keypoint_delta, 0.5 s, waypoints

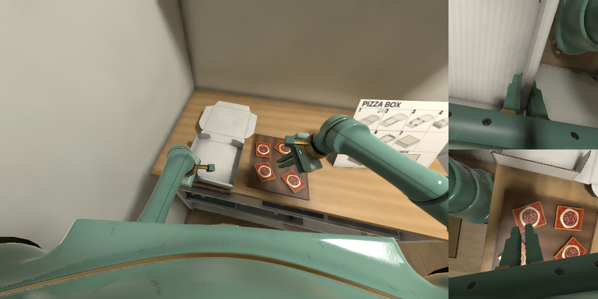R 202 464 248, -35 93 13, -17 -20 97, 8. L -125 599 250, 4 99 12, -26 13 -96, 9. Base. Camera 1513, 0 83 55, 100 0 0

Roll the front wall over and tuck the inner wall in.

R549483524472489505493492518 L502488489508497528504496511 B500500500
